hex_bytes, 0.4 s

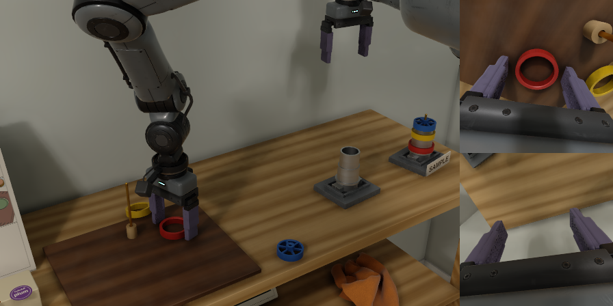R 267 479 1357, 0 100 0, -91 0 -41, 94. L -120 702 984, 0 100 0, -78 0 63, 80. Base. Camera 1549, -1 48 88, 100 1 0

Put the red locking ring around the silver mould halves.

8008008008008008000007FC7FC8118018017E572F800800800
